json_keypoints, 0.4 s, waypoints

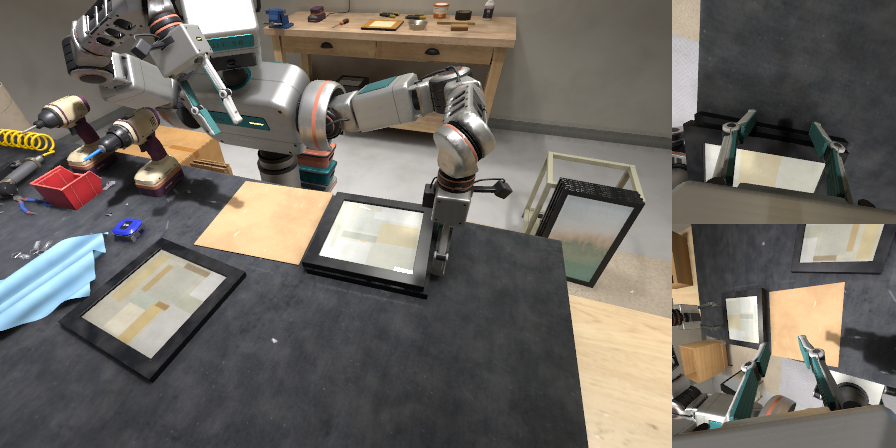R 488 189 256, 11 47 -87, 27 -86 -43, 50. L 496 684 24, 0 1 -100, 100 7 0, 90. Camera 1041 681 570, -68 -30 -67, -36 93 -5
{"right": {"points": [475.0, 132.5, 360.5, 479.0, 219.2, 270.6, 497.6, 159.0, 240.5]}, "left": {"points": [495.8, 682.5, 143.9, 551.0, 687.4, 24.0, 441.1, 680.2, 23.7]}}

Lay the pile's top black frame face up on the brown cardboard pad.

{"right": {"points": [474.7, 132.0, 360.2, 478.9, 219.1, 270.7, 497.6, 159.1, 240.4]}, "left": {"points": [493.1, 671.7, 156.0, 548.3, 675.7, 36.2, 438.5, 668.6, 35.9]}}
